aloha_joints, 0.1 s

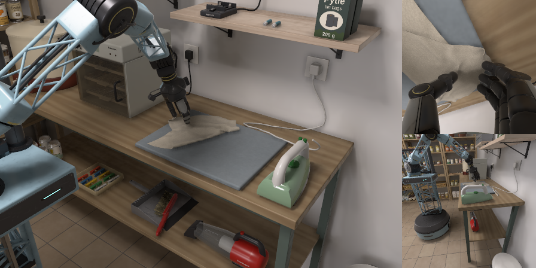R joints -61 49 42 94 -59 41 -15, 97 805 923, 9 32 -94, -84 54 10, 45, tips 0 -37 175, 30 36 178, 0 32 178, -30 31 178. Torso joints 487. Camera 965 -274 1631, -51 70 -50, 81 59 0
[-1.062, 0.848, 0.734, 1.637, -1.030, 0.710, -0.259, 0.30, 0.000, -0.037, 0.175, 0.030, 0.036, 0.178, 0.000, 0.032, 0.178, -0.030, 0.031, 0.178, 0.487]

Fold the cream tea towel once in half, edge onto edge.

[-1.063, 0.833, 0.737, 1.639, -1.025, 0.718, -0.261, 0.38, 0.000, -0.043, 0.176, 0.030, 0.041, 0.178, 0.000, 0.041, 0.178, -0.030, 0.040, 0.178, 0.487]
